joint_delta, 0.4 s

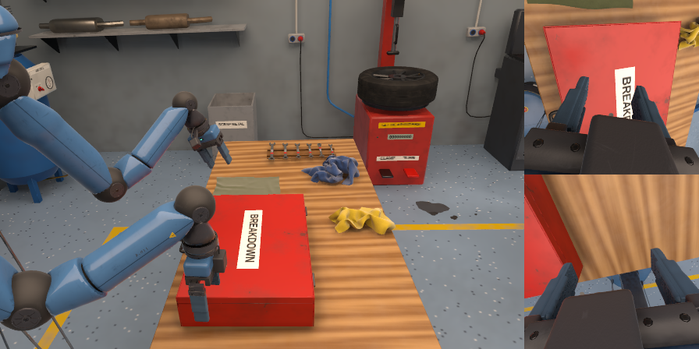R joints -30 30 84 0 -115 30, 528 48 229, 0 0 -100, 0 -100 0, 94. L joints 51 22 105 10 -106 36, 443 599 281, 35 16 -92, 93 -17 33, 56. Torso joints 832. Base. Camera 737 -565 834, -12 88 -45, 99 11 -4

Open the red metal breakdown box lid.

L496382593516502556491
